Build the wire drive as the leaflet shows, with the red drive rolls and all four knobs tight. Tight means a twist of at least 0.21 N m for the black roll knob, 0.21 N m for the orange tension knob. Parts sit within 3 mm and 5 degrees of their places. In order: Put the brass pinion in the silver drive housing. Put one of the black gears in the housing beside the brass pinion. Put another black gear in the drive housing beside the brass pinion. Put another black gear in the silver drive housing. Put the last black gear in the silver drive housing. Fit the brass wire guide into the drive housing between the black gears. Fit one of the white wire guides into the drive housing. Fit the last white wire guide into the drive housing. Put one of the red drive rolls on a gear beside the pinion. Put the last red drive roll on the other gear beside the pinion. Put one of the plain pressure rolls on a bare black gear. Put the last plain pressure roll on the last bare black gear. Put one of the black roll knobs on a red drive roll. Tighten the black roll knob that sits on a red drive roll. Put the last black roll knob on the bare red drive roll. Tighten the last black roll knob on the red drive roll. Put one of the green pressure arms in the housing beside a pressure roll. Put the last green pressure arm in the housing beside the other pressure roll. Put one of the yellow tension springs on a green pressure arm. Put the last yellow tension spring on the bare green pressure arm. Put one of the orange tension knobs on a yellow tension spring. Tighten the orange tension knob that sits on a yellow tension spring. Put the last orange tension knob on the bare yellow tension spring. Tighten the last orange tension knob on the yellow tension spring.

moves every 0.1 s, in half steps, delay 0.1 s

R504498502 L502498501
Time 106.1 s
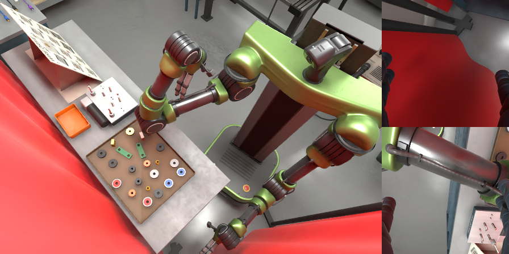C565 R517682381500600500440500420126t500425646i512574647m488574647e480706355 L551834246463588470551547572126t500575645i512426647m488426647e628786306

L511504505
L523512513499500497500
L542526523499498497500
L559534534498498495500
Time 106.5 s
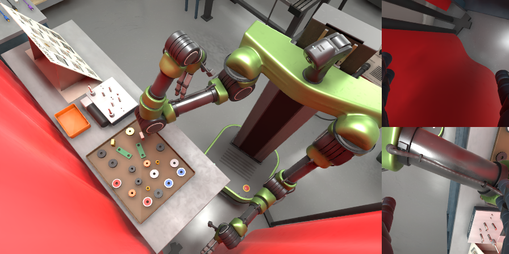C565 R517682381500600500440500420126t500425646i512574647m488574647e480706355 L554836247464588469551546572126t500575645i512426647m488426647e630787308

L574540540496496494500
L584542542494496495500
L588542544491496496500
L592538544489496500500
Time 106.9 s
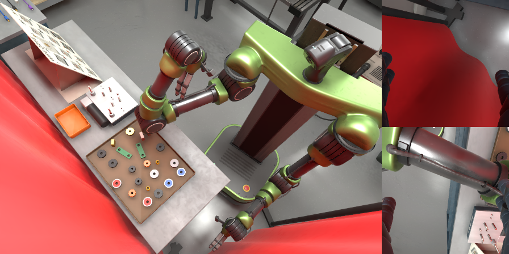C565 R518682382500600500440500420126t500425646i512574647m488574647e480706355 L567843254467588466551547572126t500575645i512426647m488426647e642791318

L595532543486494502500
L598524545482494505500
L599514543476494509500
L598500540470494513500
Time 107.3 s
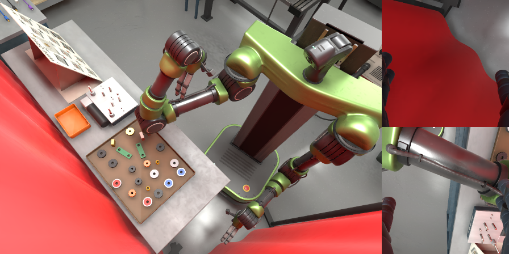C565 R518682381500600500440500420126t500425646i512574647m488574647e480706355 L584848262466583456547555569126t500575645i512426647m488426647e658792332

L593484533466494517500
L581466526462494520500
L568450520461496522500
L554436516461498524500
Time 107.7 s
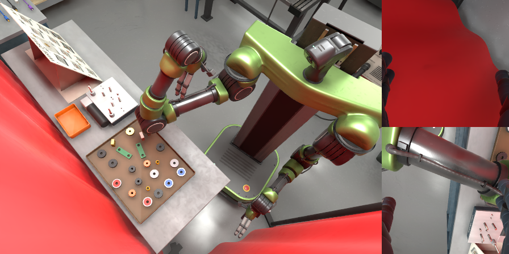C565 R518682382500600500440500420126t500425646i512574647m488574647e480707355 L598843266459568439538573556126t500575645i512426647m488426647e676787350

L544426514460500526500
L537418510462500527500
L531412510462500527500
L527406508462502527500
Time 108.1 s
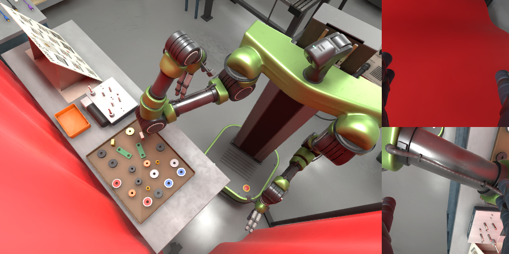C565 R518682382500600500440500420126t500425646i512574647m488574647e480707355 L605829268451546426526589538126t500575645i512426647m488426647e688778363

L522402510462502527500
L519400511464504526500
L517400512464504526500
L516400514467504525500
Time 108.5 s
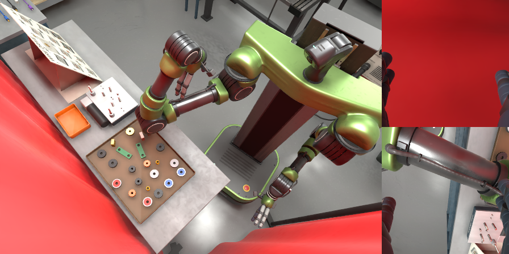C565 R518682381500600500440500420126t500425646i512574647m488574647e480707355 L608812269444521420512598518126t500575645i512426647m488426647e696769372

L513402515468504523500
L512406517470504522500
L509422515474504519500
L508440512480504515500
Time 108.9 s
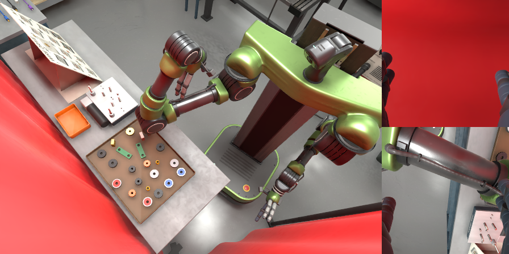C565 R518682381500600500440500420126t500425646i512574647m488574647e480707355 L610795272441500419500600500126t500575645i512426647m488426647e701762378

L505462509
L505480504
L502494501497500501500
hold
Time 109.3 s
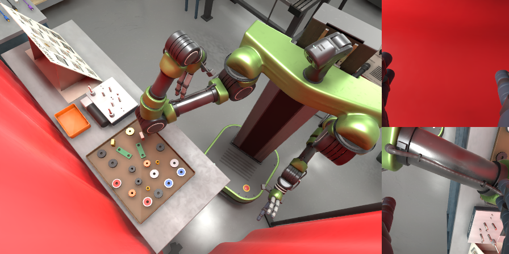C565 R518682381500600500440500420126t500425646i512574647m488574647e480707355 L610790273440494420496600495126t500575645i512426647m488426647e702759380

hold
L502500501
R502498501 L502498501
R502492501e501494498 L502492501e499492502
R502486501e501486498 L502486501e499486502
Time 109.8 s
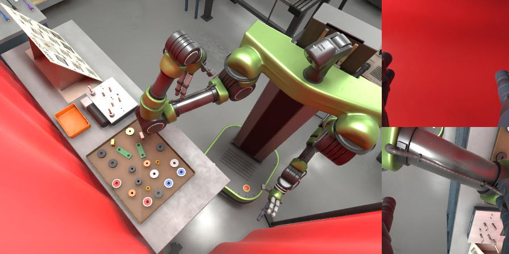C565 R518682381500600500440500420126t500425646i512574647m488574647e480706355 L610790273440493420496600494126t500575645i512426647m488426647e702759380

R502476501e501478498 L502476501e499476502
R502470501e500470500 L502470501e500470500
R502460501e500462500 L502460501e500460500
R504454502e500454500 L502454501e500454500
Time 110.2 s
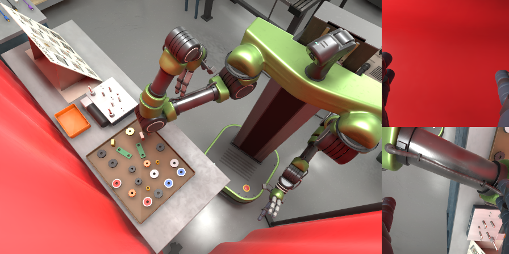C565 R517677381500600500440500420126t500425646i512574647m488574647e480702355 L610785273440493420496600494126t500575645i512426647m488426647e702754380

R504446502e500446500 L502446501e500450500
R504440502e500440500 L502440501e499448502
R502438501e500438500 L502438501e499448502
R502442501e500444500 L502442501e500448500
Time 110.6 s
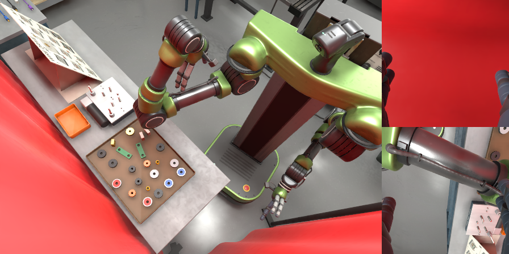C565 R518667381500600500440500420126t500425646i512574647m488574647e480692354 L610775273440493420496600494126t500575645i512426647m488426647e702746380

R502446501e500446500 L502446501e500448500
R502448501e500448500 L502448501e500448500
R504448502e501448498 L502448501e500448500
R504446502e501448498 L502448501e500448500
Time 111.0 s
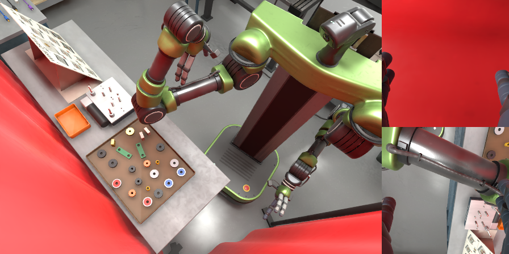C565 R517658381500600500440500420126t500425646i512574647m488574647e480683354 L610766273440493420496600494126t500575645i512426647m488426647e702737380

R504446502e501446498 L502448501e500448500
R502448501e500448500 L502450501e500448500
R502446501e500448500 L502448501e500448500
R502448501e500450500 L500448500e500448500
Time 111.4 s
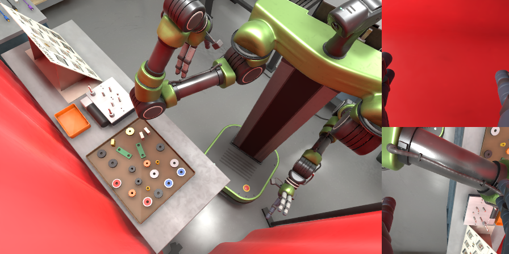C565 R517649381500600500440500420126t500425646i512574647m488574647e480674354 L610757273440493420496600494126t500575645i512426647m488426647e702728380

R502446501e500446500 L500444500e500448500
R504448502e500448500 L502446501e500448500
R504448502e500448500 L502448501e500448500
R504446502e500446500 L502448501e500446500
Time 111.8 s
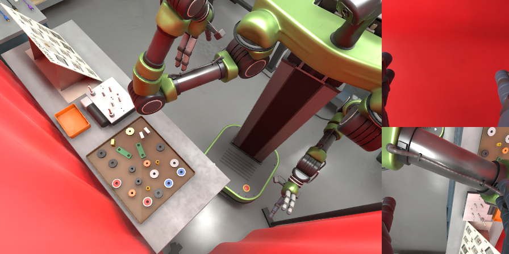C565 R517640381500600500440500420126t500425646i512574647m488574647e480664354 L610748273440493420496600494126t500575645i512426647m488426647e702719380

R502446501e501446498 L502448501e500446500
R502446501e501448498 L502448501e500446500
R502446501e501446498 L502446501e499446502
R504446502e500446500 L502446501e499446502
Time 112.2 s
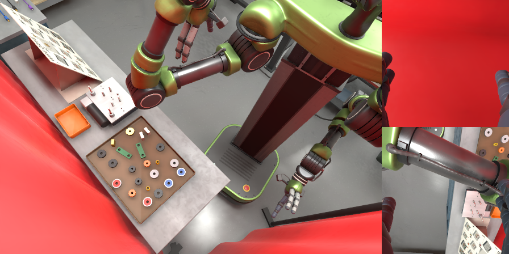C565 R517631381500600500440500420126t500425646i512574647m488574647e480655354 L610739273440493420496600494126t500575645i512426647m488426647e702709380

R504444502e500444500 L502442501e499446502
R504446502e500446500 L502446501e500448500
R504446502e500448500 L502448501e500448500
R502446501e500446500 L502448501e500448500
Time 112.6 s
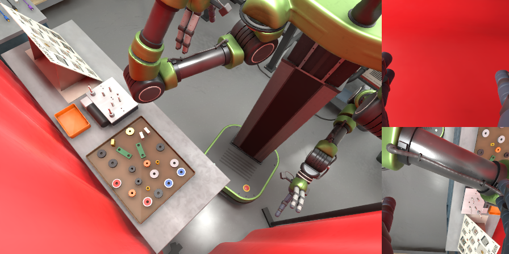C565 R517621381500600500440500420126t500425646i512574647m488574647e480646354 L610729273440493420496600494126t500575645i512426647m488426647e702700380

R502448501e500448500 L502448501e500448500
R502446501e501448498 L502446501e500448500
R504446502e501446498 L502446501e500448500
R504448502e501448498 L502448501e500448500
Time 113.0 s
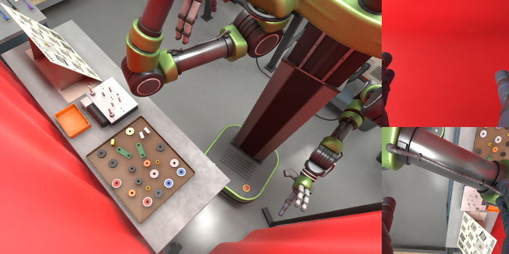C565 R517612381500600500440500420126t500425646i512574647m488574647e480637354 L610720273440493420496600494126t500575645i512426647m488426647e702691380

R504448502e500450500 L502448501e500448500
R504446502e500448500 L502448501e500448500
R504446502e500448500 L502446501e500446500
R504444502e500444500 L502444501e500444500
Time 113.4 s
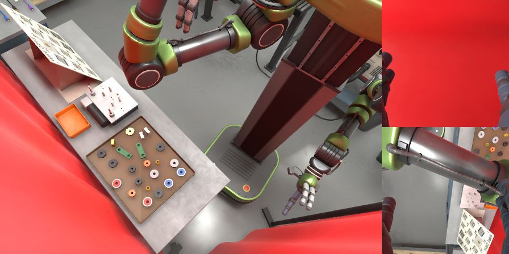C565 R517603381500600500440500420126t500425646i512574647m488574647e480628354 L610711273440493420496600494126t500575645i512426647m488426647e702682380

R504444502e500444500 L504442502e499444502
R502444501e501446498 L504446502e499446502
R502448501e501448498 L504448502e500448500
R502448501e501450498 L502450501e500448500
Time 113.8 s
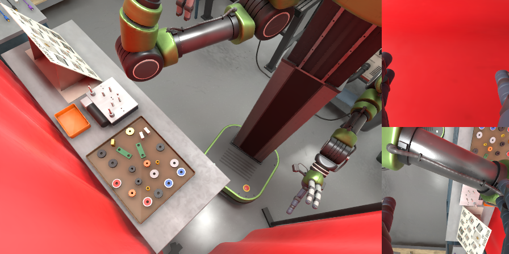C565 R517594381500600500440500420126t500425646i512574647m488574647e480619354 L610702273440493420496600494126t500575645i512426647m488426647e702673381

R504450502e500450500 L502450501e500448500
R504452502e500452500 L502452501e498448499
R504458502e500458500 L502458501e498450499
R504464502e500466500 L502464501e498458499
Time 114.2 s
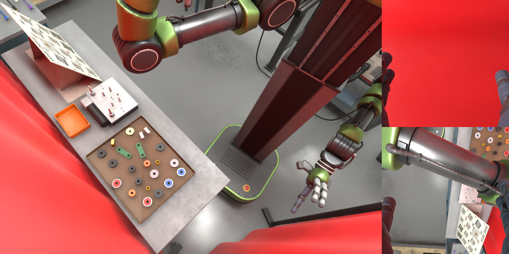C565 R517586381500600500440500420126t500425646i512574647m488574647e480610355 L610694273440493420496600494126t500575645i512426647m488426647e702664380

R504474502e501474498 L502474501e500470500
R504482502 L502482501e500482500
hold
hold
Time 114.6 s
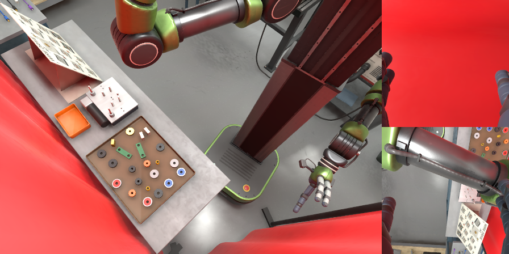C565 R517582381500600500440500420126t500425646i512574647m488574647e480607355 L610690273440493420496600494126t500575645i512426647m488426647e702660380

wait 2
R504490502e501490498 L504490502e500490500
R504476500e501476498 L504476502e500478500
R504458500e501458498 L502458501e500462500
R504444502e500444500 L502444501e500452500
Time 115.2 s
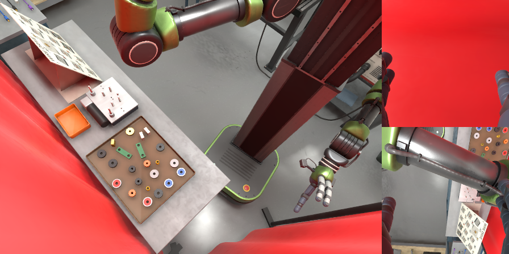C565 R517580381500600500440500420126t500425646i512574647m488574647e480604354 L610688273440493420496600494126t500575645i512426647m488426647e702657380

R504436502e500438500 L502438501e502446501
R504436502e500438500 L504438502e502444501
R504442502e500444500 L504442502e500446500
R502444501e500446500 L502444501e499446502
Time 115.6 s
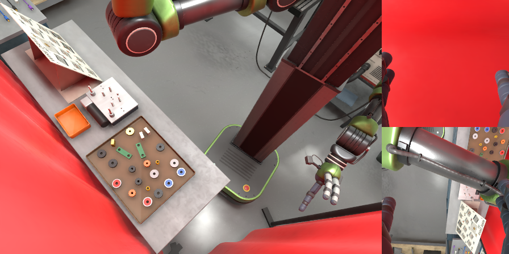C565 R518570381500600500440500420126t500425646i512574647m488574647e480593354 L610678273440493420496600494126t500575645i512426647m488426647e702647380

R502446501e500446500 L502446501e500446500
R502446501e500446500 L502446501e500446500
R504448502e500448500 L502448501e500446500
R504448502e500448500 L502448501e500446500
